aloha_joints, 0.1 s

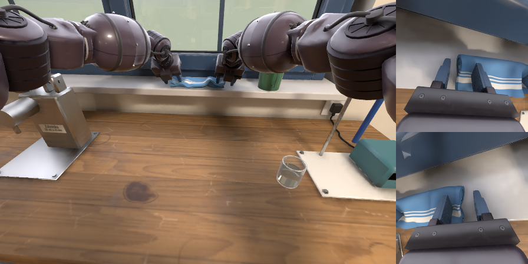R joints 122 27 -111 38 -73 43 -137, 958 -48 1058, 64 10 -76, -1 -99 -14, 46. L joints 117 42 -101 50 -84 43 -140, 957 158 1059, 65 -11 -76, -1 -99 13, 46. Torso joints 161. Head 4 34. Camera 260 7 1282, 82 6 -56, 7 -100 0
[2.046, 0.739, -1.756, 0.866, -1.463, 0.756, -2.447, 0.48, 2.127, 0.477, -1.941, 0.665, -1.276, 0.755, -2.392, 0.48, 0.161, 0.074, 0.600]

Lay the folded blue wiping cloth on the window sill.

[2.046, 0.738, -1.756, 0.865, -1.464, 0.757, -2.448, 0.49, 2.127, 0.475, -1.941, 0.663, -1.276, 0.756, -2.393, 0.48, 0.161, 0.074, 0.600]
